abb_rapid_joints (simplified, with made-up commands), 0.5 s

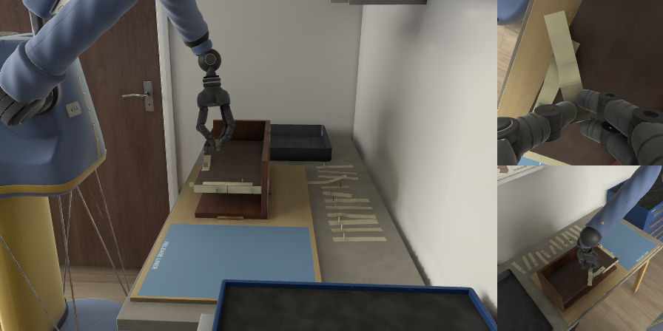R joints 132 8 -118 119 -68 24 167, 610 17 199, 10 -22 -97, 90 43 0, 1, tips 0 -15 175, 15 6 177, -15 10 176. Torso joints 609. Base. Camera 815 -1462 649, -6 94 -34, 100 7 0
MoveAbsJ [131.6,8.2,-117.6,118.9,-67.6,24.2,167.5], v10, fine, tool0;
g_MoveTo 0.9;
Set_thumb [0.0,-15.5,175.0];
Set_index [15.2,5.6,177.5];
Set_middle [-15.2,10.3,175.8];
Set_torso [608.9];
Set_base [0.0,0.0,0.0];

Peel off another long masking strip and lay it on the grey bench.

MoveAbsJ [131.0,8.2,-117.7,119.3,-67.5,23.4,167.9], v20, fine, tool0;
g_MoveTo 0.0;
Set_thumb [0.0,-12.1,173.8];
Set_index [15.2,0.4,175.3];
Set_middle [-15.2,9.8,176.1];
